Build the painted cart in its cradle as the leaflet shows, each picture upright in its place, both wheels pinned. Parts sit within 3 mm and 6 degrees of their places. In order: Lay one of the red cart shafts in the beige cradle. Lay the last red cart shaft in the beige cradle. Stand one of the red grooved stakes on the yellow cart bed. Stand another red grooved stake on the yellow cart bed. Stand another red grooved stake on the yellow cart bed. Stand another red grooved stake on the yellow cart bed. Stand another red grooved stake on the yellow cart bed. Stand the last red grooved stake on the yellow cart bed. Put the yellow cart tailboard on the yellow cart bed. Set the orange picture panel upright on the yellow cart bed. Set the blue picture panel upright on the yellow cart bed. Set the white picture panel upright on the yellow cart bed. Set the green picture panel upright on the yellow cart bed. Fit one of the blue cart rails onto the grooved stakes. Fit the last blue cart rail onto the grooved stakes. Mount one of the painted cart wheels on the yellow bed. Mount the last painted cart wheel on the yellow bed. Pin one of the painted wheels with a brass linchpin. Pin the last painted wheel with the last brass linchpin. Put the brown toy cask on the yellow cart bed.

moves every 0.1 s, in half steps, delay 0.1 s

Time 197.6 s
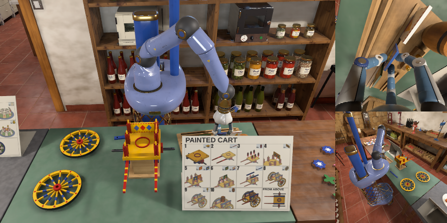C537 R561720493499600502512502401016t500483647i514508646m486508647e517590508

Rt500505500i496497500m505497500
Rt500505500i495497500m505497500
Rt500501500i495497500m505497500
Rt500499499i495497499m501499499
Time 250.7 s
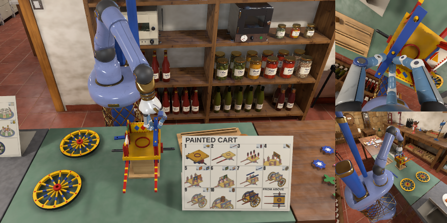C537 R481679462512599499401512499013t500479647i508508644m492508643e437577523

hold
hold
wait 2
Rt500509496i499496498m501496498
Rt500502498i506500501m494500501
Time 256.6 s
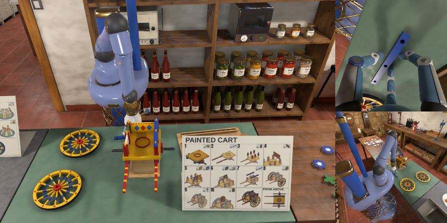C537 R451731506499600501513502401041t500472647i525514646m475514646e445588515

Rt500505500i496498500m504498500
Rt500505500i496498500m504498500
Rt500505500i496498500m504498500
Rt500505500i496498500m504498500
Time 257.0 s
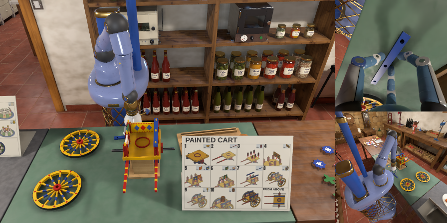C537 R451731506499600501513502401031t500477647i521512647m479512646e445588515

Rt500505500i496498500m504498500
Rt500503500i496498500m504498500
Rt500500499i500499500m504497500
Ri501500500m505497500
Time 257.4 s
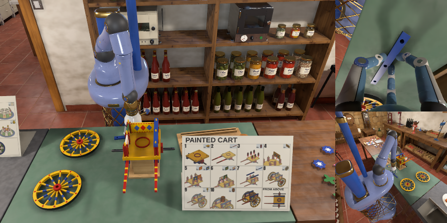C537 R451731506499600501513502401026t500479647i518511647m482511647e445588515

Rm505496500
R500502500t500502499i498498499m501498499
R502502499t500506498i493495497m504497497
R502504499t500510497i489493495m507495495
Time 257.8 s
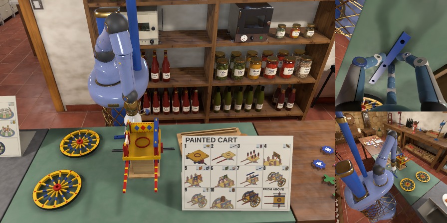C537 R451731506499600501513502401022t500479646i516510646m486509646e445588515

Rt500511496m509494495
R499504498t500509497i494494497m506493496
Ri499494499m503493498
Ri501494499m500493498
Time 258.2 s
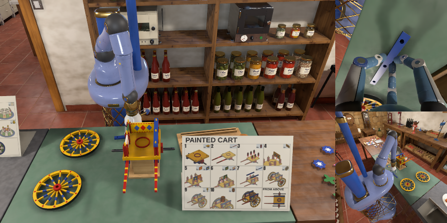C537 R451731506499600502513502401015t500480646i510509644m491509644e445588515

R499494498m500492498
R497480499
R498468501t500510496i501494499m499492499
R500464500
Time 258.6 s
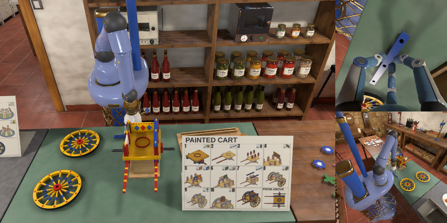C537 R451726506499600501513501401016t500479647i511508644m490508644e443585517

R500476500
Rt500511495i503494500m499492499
hold
hold
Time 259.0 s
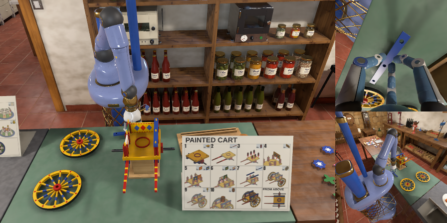C537 R451724506499600501513502401016t500479647i511508644m490508645e440582518

R496474498500510500500
R492448495501520497500
R490426495501530497500e427448534
R490414492502534499500
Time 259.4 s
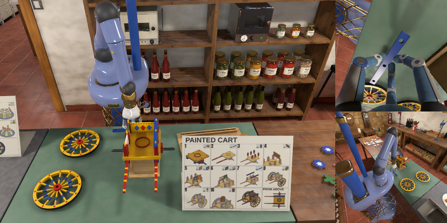C537 R449713505500600501497501400016t500478647i512508644m490507645e432575523

R490410488502538499500
R490410485503538498500
R488414481503538498500
R488416477503538498500
